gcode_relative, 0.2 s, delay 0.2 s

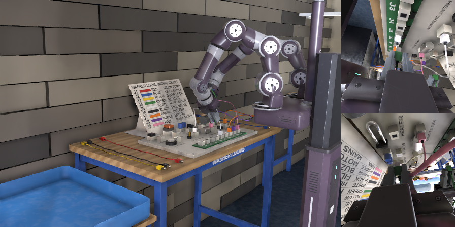R 488 79 132, 0 65 -76, -100 0 0, 17. L 294 250 114, 0 -63 -78, 100 0 0, 17. Base. Camera -636 1673 479, 63 -75 -20, -76 -65 1

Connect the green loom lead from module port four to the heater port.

T1 G91 G1 X1.5 Y-0.8 Z-19.6 A0.0 B0.0 C0.0 S0.0
T2 G91 G1 X-0.6 Y1.1 Z-14.9 A0.0 B0.0 C0.0 S0.0
